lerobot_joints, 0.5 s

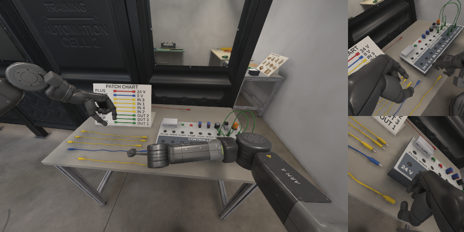R joints 76 9 -92 104 37 -97 99, 430 58 862, -1 0 -100, 100 -9 -1, 12, tips 17 28 106, 17 66 108, 6 44 74, -10 40 66, -22 39 59. L joints 93 68 -68 103 109 -73 11, 452 251 1102, -18 -29 -94, -85 53 0, 12, tips 15 -28 124, 15 -66 125, 6 -44 74, -10 -40 66, -21 -39 60. Torso joints 280. Base. Head 0 34. Camera 106 3 1384, 79 0 -61, 0 -100 0
{"right_j1.pos": 76.3, "right_j2.pos": 8.5, "right_j3.pos": -91.9, "right_j4.pos": 104.4, "right_j5.pos": 36.8, "right_j6.pos": -96.9, "right_j7.pos": 99.2, "right_grip.pos": 12, "right_thumb_x.pos": 17.4, "right_thumb_y.pos": 27.9, "right_thumb_z.pos": 106.5, "right_index_x.pos": 17.3, "right_index_y.pos": 66.2, "right_index_z.pos": 108.0, "right_middle_x.pos": 6.2, "right_middle_y.pos": 43.5, "right_middle_z.pos": 74.3, "right_ring_x.pos": -9.8, "right_ring_y.pos": 40.4, "right_ring_z.pos": 66.0, "right_little_x.pos": -21.6, "right_little_y.pos": 39.2, "right_little_z.pos": 59.5, "left_j1.pos": 93.3, "left_j2.pos": 67.7, "left_j3.pos": -67.8, "left_j4.pos": 102.6, "left_j5.pos": 109.1, "left_j6.pos": -73.0, "left_j7.pos": 11.2, "left_grip.pos": 12, "left_thumb_x.pos": 14.8, "left_thumb_y.pos": -27.6, "left_thumb_z.pos": 124.4, "left_index_x.pos": 15.2, "left_index_y.pos": -65.5, "left_index_z.pos": 125.2, "left_middle_x.pos": 6.2, "left_middle_y.pos": -43.8, "left_middle_z.pos": 74.4, "left_ring_x.pos": -10.1, "left_ring_y.pos": -40.4, "left_ring_z.pos": 66.2, "left_little_x.pos": -21.3, "left_little_y.pos": -39.1, "left_little_z.pos": 59.9, "t1.pos": 280.0, "forward.pos": 0.0, "left.pos": 0.0, "turn_left.pos": 0.0, "pan.pos": -0.1, "tilt.pos": 34.5}

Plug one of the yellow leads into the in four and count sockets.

{"right_j1.pos": 73.6, "right_j2.pos": 7.5, "right_j3.pos": -94.5, "right_j4.pos": 101.7, "right_j5.pos": 33.6, "right_j6.pos": -94.2, "right_j7.pos": 100.4, "right_grip.pos": 12, "right_thumb_x.pos": 16.9, "right_thumb_y.pos": 27.8, "right_thumb_z.pos": 106.2, "right_index_x.pos": 17.5, "right_index_y.pos": 66.5, "right_index_z.pos": 107.9, "right_middle_x.pos": 6.2, "right_middle_y.pos": 43.7, "right_middle_z.pos": 74.2, "right_ring_x.pos": -9.8, "right_ring_y.pos": 40.6, "right_ring_z.pos": 66.3, "right_little_x.pos": -21.3, "right_little_y.pos": 39.3, "right_little_z.pos": 60.0, "left_j1.pos": 93.1, "left_j2.pos": 67.7, "left_j3.pos": -67.9, "left_j4.pos": 102.6, "left_j5.pos": 109.1, "left_j6.pos": -72.9, "left_j7.pos": 11.1, "left_grip.pos": 13, "left_thumb_x.pos": 14.6, "left_thumb_y.pos": -27.5, "left_thumb_z.pos": 124.8, "left_index_x.pos": 15.0, "left_index_y.pos": -65.6, "left_index_z.pos": 125.8, "left_middle_x.pos": 6.1, "left_middle_y.pos": -43.7, "left_middle_z.pos": 74.4, "left_ring_x.pos": -9.8, "left_ring_y.pos": -40.4, "left_ring_z.pos": 66.7, "left_little_x.pos": -20.9, "left_little_y.pos": -39.0, "left_little_z.pos": 60.2, "t1.pos": 280.5, "forward.pos": 0.0, "left.pos": 0.1, "turn_left.pos": 0.0, "pan.pos": -0.2, "tilt.pos": 34.5}
